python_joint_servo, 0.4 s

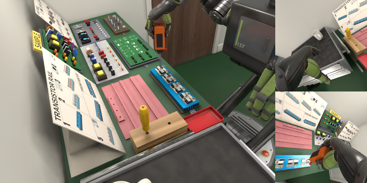R joints 150 48 -118 124 96 -94 99, 389 -230 1026, -2 -1 -100, 83 -56 -1, 36, tips 16 21 124, 22 71 125, 4 72 125, -13 69 122, -28 68 109. L joints 102 50 -46 98 76 -115 38, 458 288 1124, 0 0 -100, -100 0 0, 96, tips 15 12 123, 21 -106 124, 4 -106 125, -13 -107 122, -28 -104 102. Torso joints 275. Base. Camera 814 425 1431, -30 -67 -68, -87 49 -10
right.servo_j([2.619, 0.837, -2.053, 2.170, 1.679, -1.643, 1.721])
right.gripper.move(0.036)
right.move_thumb(0.016, 0.021, 0.124)
right.move_index(0.022, 0.071, 0.125)
right.move_middle(0.004, 0.072, 0.125)
right.move_ring(-0.013, 0.069, 0.122)
right.move_little(-0.028, 0.068, 0.109)
left.servo_j([1.781, 0.875, -0.810, 1.702, 1.330, -2.008, 0.669])
left.gripper.move(0.096)
left.move_thumb(0.015, 0.012, 0.123)
left.move_index(0.021, -0.106, 0.124)
left.move_middle(0.004, -0.106, 0.125)
left.move_ring(-0.013, -0.107, 0.122)
left.move_little(-0.028, -0.104, 0.102)
torso.move(0.275)
base.move(0.000, 0.000, 0.000)

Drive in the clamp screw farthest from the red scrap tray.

right.servo_j([2.607, 0.864, -2.050, 2.196, 1.654, -1.618, 1.685])
right.gripper.move(0.021)
right.move_thumb(0.018, 0.062, 0.108)
right.move_index(0.021, 0.048, 0.118)
right.move_middle(0.004, 0.060, 0.122)
right.move_ring(-0.012, 0.062, 0.120)
right.move_little(-0.027, 0.067, 0.109)
left.servo_j([1.781, 0.874, -0.810, 1.702, 1.330, -2.008, 0.669])
